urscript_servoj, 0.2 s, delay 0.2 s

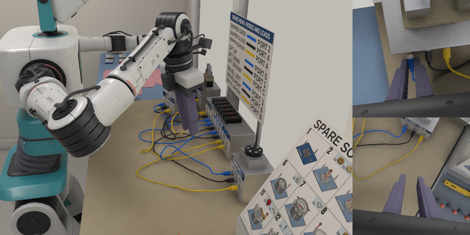R joints 107 74 -77 114 101 -105 28, 404 -350 1101, 19 4 -98, 24 -97 1, 23. L joints 76 40 -69 53 74 -84 6, 628 386 889, 14 -1 -99, -8 -100 0, 12. Torso joints 366. Base. Camera 175 -1088 1497, 23 87 -43, 97 -25 1
servoj([1.8676, 1.2965, -1.3465, 1.9878, 1.7650, -1.8274, 0.4858]) # right
rq_move(209) # right
servoj([1.3262, 0.6960, -1.2127, 0.9241, 1.2849, -1.4741, 0.1094]) # left
rq_move(230) # left
set_torso([0.366])
set_base([0.000, 0.000, 0.0000])

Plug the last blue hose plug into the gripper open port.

servoj([1.8669, 1.2954, -1.3470, 1.9859, 1.7646, -1.8270, 0.4850]) # right
servoj([1.3297, 0.6778, -1.2110, 0.8949, 1.2767, -1.4538, 0.0984]) # left
rq_move(255) # left
set_base([0.000, 0.000, 0.0002])
